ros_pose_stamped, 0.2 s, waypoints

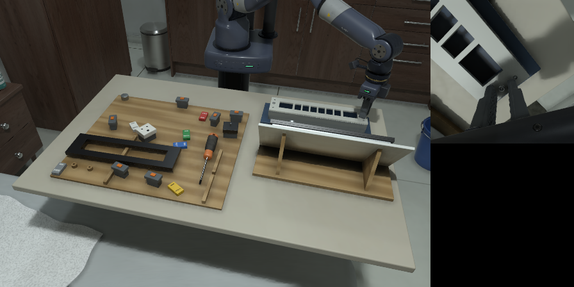R 496 480 66, 0 1 -100, -86 50 0, 18. Base. Camera 1483 125 715, -76 -10 -64, -14 99 0
pose: {position: {x: 0.4957, y: 0.4801, z: 0.0656}, orientation: {x: -0.498, y: 0.867, z: 0.003, w: 0.002}}
gripper: {position: 0.0184}
base: {forward: 0.0000, left: 0.0000, turn_left: 0.000}

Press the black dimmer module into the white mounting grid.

pose: {position: {x: 0.4959, y: 0.4797, z: 0.0656}, orientation: {x: -0.499, y: 0.867, z: 0.004, w: 0.002}}
base: {forward: 0.0000, left: -0.0001, turn_left: 0.000}
